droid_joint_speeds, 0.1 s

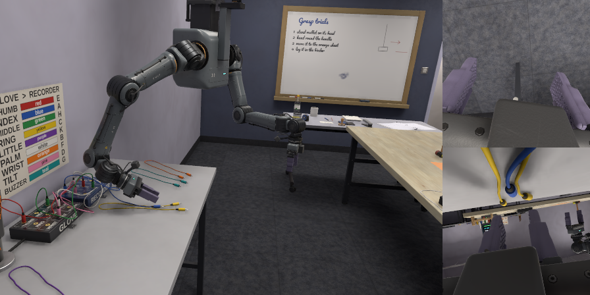R joints 138 114 120 60 74 41 -102, 79 -542 850, 74 45 -50, -52 85 0, 32. L joints 16 -7 -23 80 1 -97 23, 489 49 875, 0 0 -100, 0 -100 0, 94. Torso joints 545. Base. Camera 804 -1567 1436, -38 88 -29, 91 41 5

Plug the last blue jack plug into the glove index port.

[0.13, 0.20, 0.04, -0.28, -0.06, 0.14, 0.05, 0.73, 0.01, -0.01, 0.00, -0.01, 0.00, 0.00, 0.00, 0.00, 0.000, 0.000, 0.000, 0.00]
